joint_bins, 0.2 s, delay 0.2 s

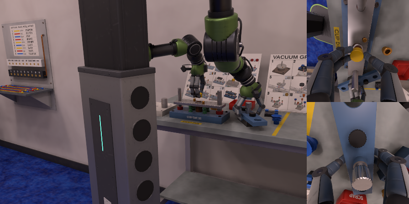R joints -28 7 73 -37 -67 -104, 501 -65 28, -3 2 -100, -80 60 4, 51, tips 0 -31 145, 12 36 147, -12 36 147. L joints -21 -16 111 -26 -64 -138, 412 143 117, 0 0 -100, 96 29 0, 23, tips 0 20 145, 12 -20 146, -12 -21 146. Torso joints 835. Base. Camera -558 -728 387, 61 76 -23, 77 -63 -5

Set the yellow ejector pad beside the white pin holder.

128 125 149 132 114 117 155 128 116 128 128 138 127 128 138 127 148 125 136 127 122 130 16 128 126 127 128 129 127 128 129 128 128 128 128 128
